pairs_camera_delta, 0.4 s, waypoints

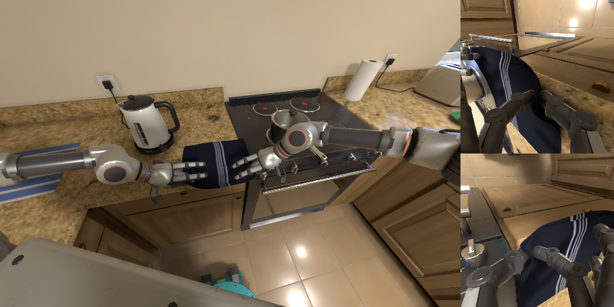R 85 75 605, -53 54 66, -82 -13 -55, 0, tips 0 -17 144, 23 77 145, 0 0 143, -23 77 145. L -156 104 575, 66 29 69, -72 51 47, 0, tips 0 10 146, 23 -95 136, 0 -7 148, -23 -92 137. Base. Head 12 46. Camera 1428, 0 -69 -72

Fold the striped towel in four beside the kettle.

R: position x=-1 y=-6 z=-6 rotation rx=-0.5 ry=-0.4 rz=+0.3 thumb thumb_x=+0 thumb_y=+12 thumb_z=-4 middle middle_x=+0 middle_y=-15 middle_z=-8 ring ring_x=+0 ring_y=+0 ring_z=+0 | L: position x=-1 y=-5 z=-5 rotation rx=-0.5 ry=-1.1 rz=+0.3 thumb thumb_x=+0 thumb_y=-18 thumb_z=-9 index index_x=+0 index_y=+9 index_z=+5 middle middle_x=+0 middle_y=+27 middle_z=-15 ring ring_x=+0 ring_y=+11 ring_z=+6 | base forward=+0 left=+0 turn_left=+0.0
